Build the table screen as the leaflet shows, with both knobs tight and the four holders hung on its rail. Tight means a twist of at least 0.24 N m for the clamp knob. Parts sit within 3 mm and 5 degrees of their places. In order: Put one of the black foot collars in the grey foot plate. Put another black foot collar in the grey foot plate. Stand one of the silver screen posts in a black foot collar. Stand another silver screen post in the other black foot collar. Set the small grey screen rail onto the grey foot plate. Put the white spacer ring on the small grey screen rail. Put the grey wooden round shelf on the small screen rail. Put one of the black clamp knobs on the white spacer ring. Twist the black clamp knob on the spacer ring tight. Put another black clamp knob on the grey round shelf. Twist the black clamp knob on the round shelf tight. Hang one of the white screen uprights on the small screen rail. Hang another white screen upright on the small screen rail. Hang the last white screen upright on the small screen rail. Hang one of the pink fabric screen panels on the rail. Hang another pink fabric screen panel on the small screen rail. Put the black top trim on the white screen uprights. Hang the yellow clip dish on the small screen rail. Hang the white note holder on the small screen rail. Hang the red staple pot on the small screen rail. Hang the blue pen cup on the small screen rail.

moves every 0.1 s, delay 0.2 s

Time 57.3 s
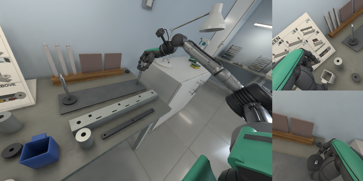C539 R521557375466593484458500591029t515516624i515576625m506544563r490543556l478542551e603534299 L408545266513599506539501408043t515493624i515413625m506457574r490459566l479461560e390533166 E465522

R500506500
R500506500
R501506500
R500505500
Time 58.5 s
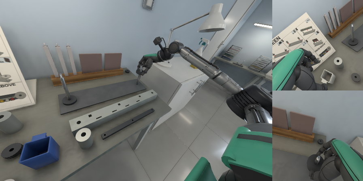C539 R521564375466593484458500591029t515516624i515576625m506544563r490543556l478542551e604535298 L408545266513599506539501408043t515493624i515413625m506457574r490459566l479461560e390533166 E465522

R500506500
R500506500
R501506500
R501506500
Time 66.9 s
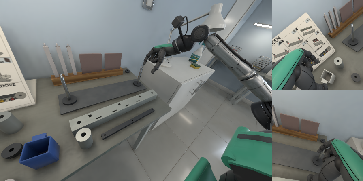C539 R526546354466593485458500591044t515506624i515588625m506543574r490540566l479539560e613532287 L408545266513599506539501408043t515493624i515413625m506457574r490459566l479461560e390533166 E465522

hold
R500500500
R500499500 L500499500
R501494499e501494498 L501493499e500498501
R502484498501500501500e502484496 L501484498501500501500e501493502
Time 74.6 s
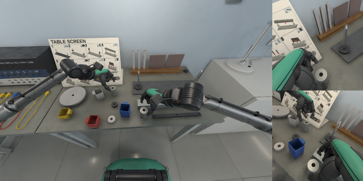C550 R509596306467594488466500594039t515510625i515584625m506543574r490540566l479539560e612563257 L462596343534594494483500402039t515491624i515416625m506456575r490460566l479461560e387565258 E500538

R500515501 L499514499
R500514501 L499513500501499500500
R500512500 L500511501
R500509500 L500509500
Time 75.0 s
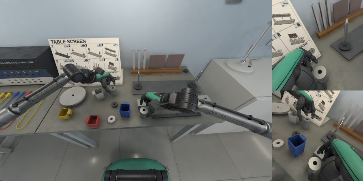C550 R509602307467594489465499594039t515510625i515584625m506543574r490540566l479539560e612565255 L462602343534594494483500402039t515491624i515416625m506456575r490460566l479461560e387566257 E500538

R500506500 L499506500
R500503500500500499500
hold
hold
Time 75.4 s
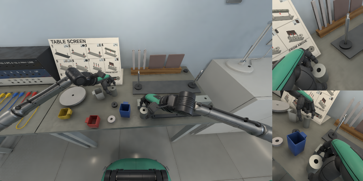C550 R509605307467594489466499594039t515510625i515584625m506543574r490540566l479539560e612567254 L462605343534594495483501401039t515491624i515416625m506456575r490460566l479461560e387567256 E500538

hold
Rt500505500i500495500 Lt500495500i500505500
hold
Rt500505500i500495500 Lt500495500i500505500
Rt500504500i500495500 Lt500496500i500505500
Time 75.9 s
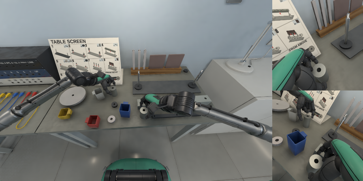C550 R509606307468594489465499594035t515512625i515581625m506543574r490540566l479539560e611567255 L462606343534594495483501401036t515488624i515419625m506456575r490460566l479461560e387567256 E500538

Rt500503500i500495500 Lt500497500i500505500
Rt500504500i500495500 Lt500497500i500505500
Rt500504500i500495500 Lt500496500i500505500
Rt500504500i500495500 Li500504500
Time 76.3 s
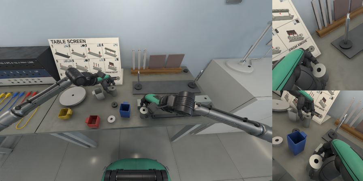C550 R509606307468594489465499594027t515517625i515575625m506543574r490540566l479539560e611567255 L462606343534594495483501401028t515484624i515425625m506456575r490460566l479461560e387567256 E500538

Rt500504500i500495500 Lt500496500i500504500
Rt500505500i500495500 Lt500496500i500505500
Rt500502499i500498499 Lt500496500
Rt500507498i500493498m500500499r500500499l500500499 Lt500499500i500502500
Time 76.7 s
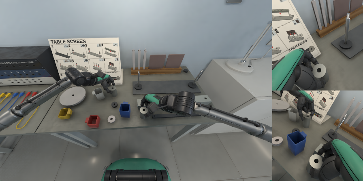C550 R509606307468594489465499594021t515520625i515570626m506543574r490540566l479539560e611567255 L462606344534594495483501401022t515480624i515429625m506456575r490460566l479461560e387567256 E500538

Rt501512497i501489497m500500497r500500497l501500497 Lt501495499i501506498m500500498r500500498l500500499
Rt501513497i501487497 Lt501490498i502511497m500500497r500500497l500500497
Ri502487497m500500497r500500497l501500497 Lt501488498i502512497m500500497
Rt501512498m500500497r500500497l500500498 Lt501487498i501512498m500500497r500500497l501500497
Rm500500497r500500497l500500498 Lm500500497r500500497
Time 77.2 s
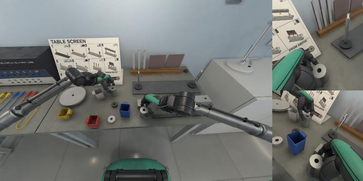C550 R509606307468594489466499594019t515522624i515569625m506543572r490540564l479539557e611567255 L462606343534594495483501401020t515479624i516431625m506456573r490460565l479460558e387567256 E500538

Rm500500497r500500497l500500498 Lm500500497l500500498
Li501513497m500500497r500500497l500500498
Rm500500497r500501497l500501498
Lm500500497r500500497l500499498
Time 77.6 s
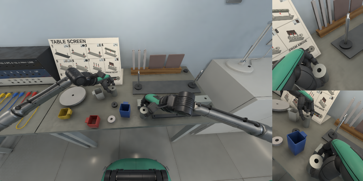C550 R509606307468594489466499594019t515522624i516569625m506543568r490540560l479539555e611567255 L462606343534594495483501401019t515478624i516431626m506456569r490460561l479460555e387567256 E500538

R500496500m500500497l500501498 L500498500
R500489500m500501498r500501498 L500495500m500500497r499499498l500499498
R500480500 L500489500
R500474500 L500484500
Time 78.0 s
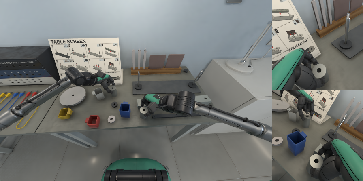C550 R509605307468594489465499594019t515522624i516569625m506543565r490541558l479541552e611567255 L462606343534594495483501401019t515478624i515431625m506456566r491460558l479460553e387567256 E500538

R500469500m500501499r499502499l500501499 L499481500i502512497m500499499r500499499l500499499
R501467501 L499480500
R505466503 L500479500
R511466505e507481504 L501478501r500498499e498492506
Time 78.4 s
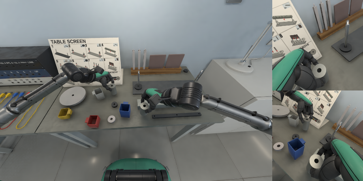C550 R509594307468594489466499594020t515522624i516569625m506545563r490543556l478541551e612564257 L462599344534594495483501401019t515478624i515431625m506456563r490459557l478458551e387566257 E500538

R517466508 L501478501
R521467510 L501477500500499500500
R524470512 L503476499499498500500
R527473513 L504475500500498500500
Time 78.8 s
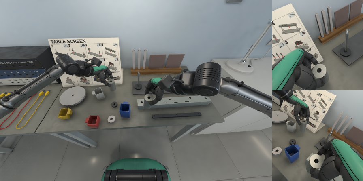C550 R514580309468594489466499594020t515522624i516569625m506545563r490543556l478542551e614557259 L462590344534594495483501401020t515478624i516431625m506455563r490457556l478458551e386563259 E500538

R528476514 L506475502500498500500
R528481515 L507476502
R528486515500502500500 L507477502500499500500
R527492514500505500500 L507479502500499500500
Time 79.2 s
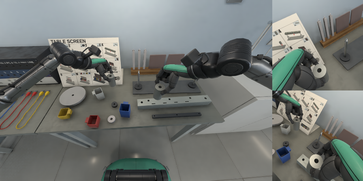C550 R525570315468594489465499594020t515522624i516569625m506545563r490543556l478542551e618550255 L464580344534594496486501401020t515478624i516431625m506455563r490457556l478458551e387561262 E500538

R527494514500507500500 L508481501500498500500
R527495515500507500500 L508482501
R528495516500507500500 L508484502500498500500
R529495517500507500500 L508488503500498500500
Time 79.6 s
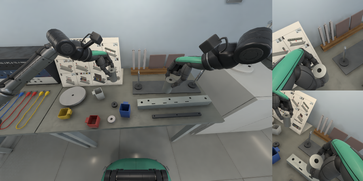C550 R536566321467594491472499596020t515522624i516569625m506545563r490543556l478542551e622545250 L467572345534594497489501401020t515478624i516431625m506455563r490457556l478458551e390560267 E500538

R530495518500507500500 L510491503500497500500
R530496519500507500500 L512493504500497500500
R530496520500507500500 L514493505500496500500
R531496520500507500500 L516494506500496500500
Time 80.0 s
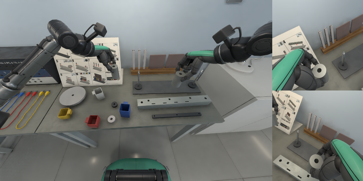C550 R548564328466594494482500598020t515522624i516569625m506545563r490543556l478542551e624542246 L471568346534594498492500400020t515478624i516431625m506455563r490457556l478458551e393559271 E500538

R532496520500507500500 L518494507500496500500
R533496521501507499500 L519494507500496500500
R533497521501507499500 L519494508501495500500
R533498520500507500500 L521495508501496500500
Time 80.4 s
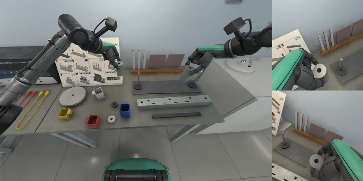C550 R561563337465594497491500600020t515522624i516569625m506545563r490543556l478542551e624541245 L477565349534594499498500400020t515478624i516431625m506455563r490457556l478458551e399558276 E500538

R532498520500507500500 L522495509500496500500
R531498520500508500500 L523496509500496500500e519494515
R530499520500507499500e498500507 L522497509500495500500
R529499520501506499500 L521498507500496500500
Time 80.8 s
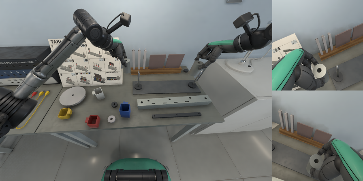C550 R573562345466594500500500600020t515522624i516569625m506545563r490543556l478542551e624542246 L485564352534594501503500400020t515478624i516431625m506455563r490457556l478458551e407558283 E500538

R529501520501504500500 L519499507500497500500
R529504519 L518501506501498500500
R528506518 L517504506
R525507516 L516505504
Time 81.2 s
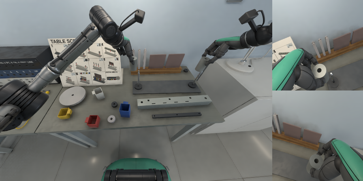C550 R587563354466594503508500600020t515522624i516569625m506545563r490543556l478542551e622543249 L494563356534594503509500400020t515478624i516431625m506455563r490457556l478458551e415556288 E500538

R520506513 L513505503
R515504510 L509504502
R509501506 L506502501
R504500502
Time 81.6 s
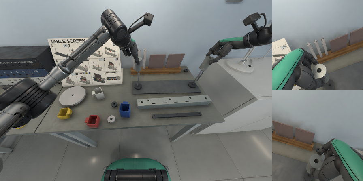C550 R596565361466594503508500600020t515522624i516569625m506545563r490543556l478542551e620545253 L501565358534594504509501400020t515478624i516431625m506455563r490457556l478458551e420556290 E500538

L500499500
hold
hold
hold
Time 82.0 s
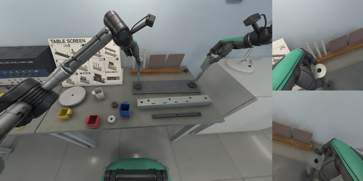C550 R598566362466594504509499600020t515522624i516569625m506545563r490543556l478542551e619545255 L502566358534594504509501400020t515478624i516431625m506455563r490457556l478458551e421556290 E500538

L500500499
L500502499
L499504499
L499505500
L500505500
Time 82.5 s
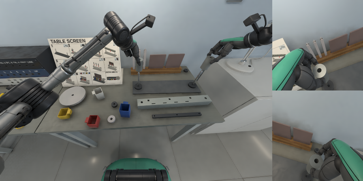C550 R598566362466594504509499600020t515522624i516569625m506545563r490543556l478542551e620545255 L502566358534594504509501400020t515478624i516431625m506455563r490457556l478458551e421556290 E500538

L500504500
L500504499
L499504499
L499504500
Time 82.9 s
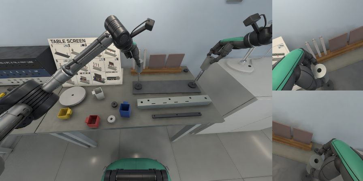C550 R598566362466594504509499600020t515522624i516569625m506545563r490543556l478542551e620545255 L502568358534594504509501400020t515478624i516431625m506455563r490457556l478458551e421557289 E500538

L500504500
L500504500
L500504499
L500504499
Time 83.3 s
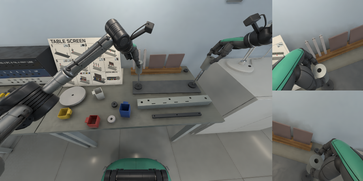C550 R598566362466594504509499600020t515522624i516569625m506545563r490543556l478542551e620545255 L501570358534594504509501400020t515478624i516431625m506455563r490457556l478458551e420558289 E500538

L500504499
L500504500
L500505500
L500505500
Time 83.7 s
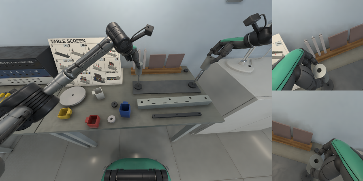C550 R598566362466594504509499600020t515522624i516569625m506545563r490543556l478542551e620545255 L501572358534594504509501400020t515478624i516431625m506455563r490457556l478458551e420559288 E500538

L500505499
L499505499
L500506499
L500506500
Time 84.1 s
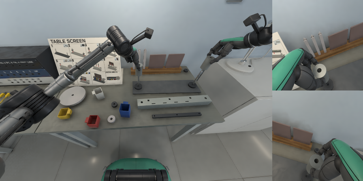C550 R598566362466594504509499600020t515522624i516569625m506545563r490543556l478542551e620545255 L502575358534594504509501400020t515478624i516431625m506455563r490457556l478458551e420560288 E500538

L500506500
L500505500
L500505499
L500505499
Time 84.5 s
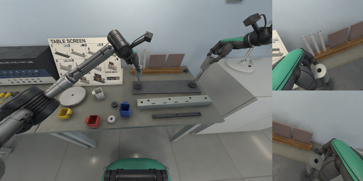C550 R598566362466594504509499600020t515522624i516569625m506545563r490543556l478542551e620545255 L501577358534594504509501400020t515478624i516431625m506455563r490457556l478458551e420562287 E500538

L500505500
L500505500
L500505500
L499506499
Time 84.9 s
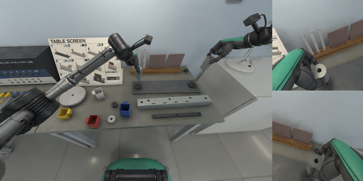C550 R598566362466594504509499600020t515522624i516569625m506545563r490543556l478542551e620545255 L502580358534594504509501400020t515478624i516431625m506455563r490457556l478458551e420563287 E500538

L499506499
L500505500
L500505500
L500505499
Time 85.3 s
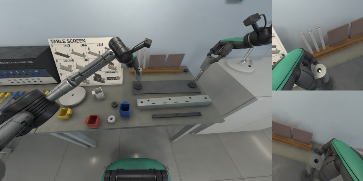C550 R598566362466594504509499600020t515522624i516569625m506545563r490543556l478542551e620545255 L501582358534594504509501400020t515478624i516431625m506455563r490457556l478458551e419564286 E500538

L500506499
L500505500
L500506500
L500505500
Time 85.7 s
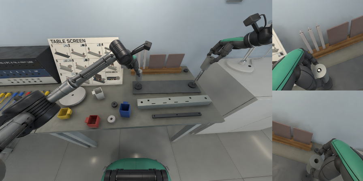C550 R598566362466594504509499600020t515522624i516569625m506545563r490543556l478542551e620545255 L501585358534594504509501400020t515478624i516431625m506455563r490457556l478458551e419565285 E500538

L500506499
L499505500
L500505500
L500505500
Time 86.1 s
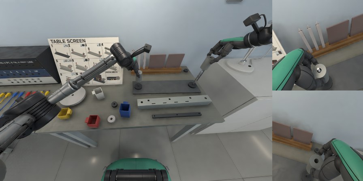C550 R598566362466594504509499600020t515522624i516569625m506545563r490543556l478542551e620545255 L502587358534594504509501400020t515478624i516431625m506455563r490457556l478458551e419566285 E500538

L500506499
L500506499
L500506500
L499505500
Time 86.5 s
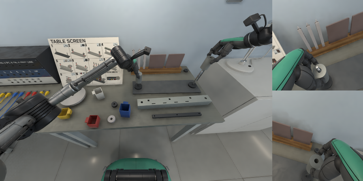C550 R598566362466594504509499600020t515522624i516569625m506545563r490543556l478542551e620545255 L502590358534594504509501400020t515478624i516431625m506455563r490457556l478458551e419567284 E500538

L500505500
L500505500
L500505500
L500505499
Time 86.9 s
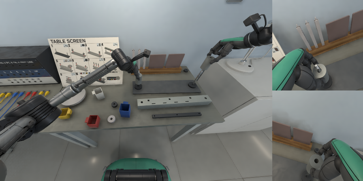C550 R598566362466594504509499600020t515522624i516569625m506545563r490543556l478542551e620545255 L502593358534594504509501400020t515478624i516431625m506455563r490457556l478458551e419568283 E500538

L500506499
L500506499
L499506500
L499505500
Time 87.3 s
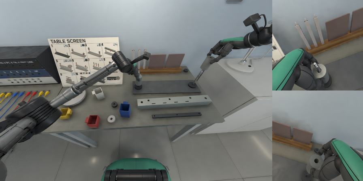C550 R598566362466594504509499600020t515522624i516569625m506545563r490543556l478542551e620545255 L502595358534594504509501400020t515478624i516431625m506455563r490457556l478458551e419569283 E500538

L500505500
L500505500
L500505499
L500505499
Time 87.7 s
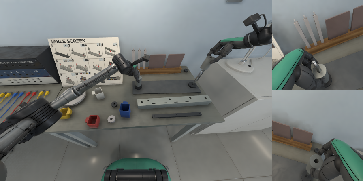C550 R598566362466594504509499600020t515522624i516569625m506545563r490543556l478542551e620545255 L501597358534594504509501400020t515478624i516431625m506455563r490457556l478458551e419570282 E500538

L500504499
L500502500
L500501500
L500501500
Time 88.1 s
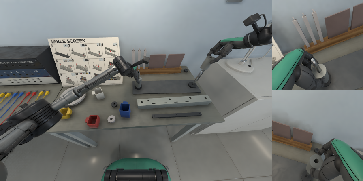C550 R598566362466594504509499600020t515522624i516569625m506545563r490543556l478542551e620545255 L501600358534594504509501400020t515478624i516431625m506455563r490457556l478458551e419571282 E500538

hold
L500501499
L500501499
hold
L500501500
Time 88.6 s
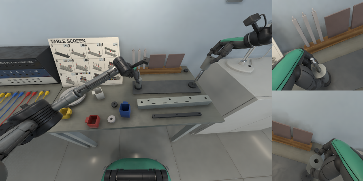C550 R598566362466594504509499600020t515522624i516569625m506545563r490543556l478542551e620545255 L502600358534594504509501400020t515478624i516431625m506455563r490457556l478458551e419571281 E500538

hold
L500501500
hold
R500500500
R500502500
R500504499
R500505499
R500504500
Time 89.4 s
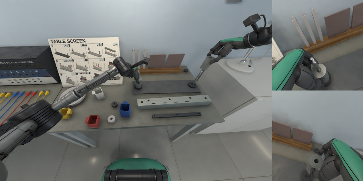C550 R598566362466594504509499600020t515522624i516569625m506545563r490543556l478542551e620545255 L501600358534594504509501400020t515478624i516431625m506455563r490457556l478458551e419571282 E500538

R500504500
R500505500
R500505500
R500504500
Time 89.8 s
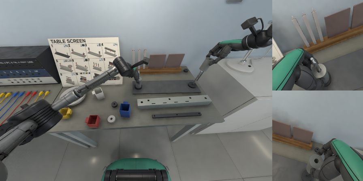C550 R598568362466594504509499600020t515522624i516569625m506545563r490543556l478542551e620546254 L501600358534594504509501400020t515478624i516431625m506455563r490457556l478458551e419571282 E500538

R500504500
R500504500
R500504500
R500504500
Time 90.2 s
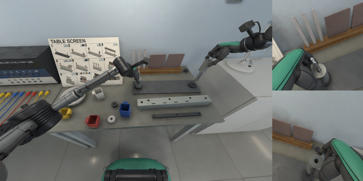C550 R598570362466594504509499600020t515522624i516569625m506545563r490543556l478542551e620546254 L501600358534594504509501400020t515478624i516431625m506455563r490457556l478458551e419571282 E500538

R500504499
R500505499
R500505500
R499505500
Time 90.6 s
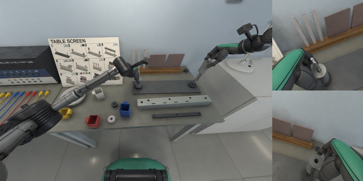C550 R598572362466594504509499600020t515522624i516569625m506545563r490543556l478542551e620547253 L501600358534594504509501400020t515478624i516431625m506455563r490457556l478458551e419571282 E500538

R499505500
R500506500
R500506500
R500506500
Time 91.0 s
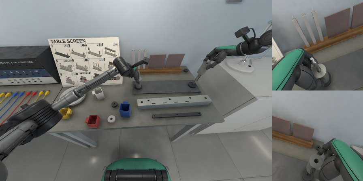C550 R598574361466594504509499600020t515522624i516569625m506545563r490543556l478542551e620547253 L501600358534594504509501400020t515478624i516431625m506455563r490457556l478458551e419571282 E500538

R500505500
R500505500
R500505500
R500506500
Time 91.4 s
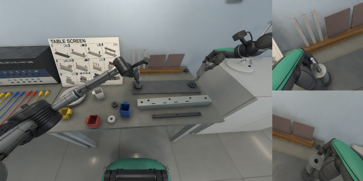C550 R598577362466594504509499600020t515522624i516569625m506545563r490543556l478542551e620548253 L501600358534594504509501400020t515478624i516431625m506455563r490457556l478458551e419571282 E500538

R500506500
R500506500
R500505500
R500505500
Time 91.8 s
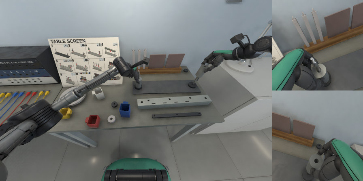C550 R598580362466594504509499600020t515522624i516569625m506545563r490543556l478542551e620548252 L501600358534594504509501400020t515478624i516431625m506455563r490457556l478458551e419571282 E500538

R500505500
R500506500
R500506500
R500506500
